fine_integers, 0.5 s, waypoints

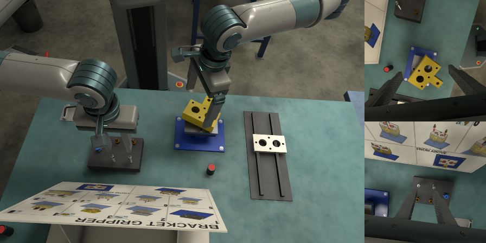R 616 -197 119, 0 0 -100, -34 -94 0, 42. L 563 42 146, -2 -10 -100, -100 -4 2, 122. Base. Camera 946 -146 756, -48 18 -86, 29 95 3
61555,-19708,11890,-30893,5484,-5,4233,56338,4168,14592,22031,-21234,858,12246,0,0,0

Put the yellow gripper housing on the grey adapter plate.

61571,-19710,11893,-30889,5484,1,4233,56441,5457,13234,27531,-12841,1018,12246,11,0,2
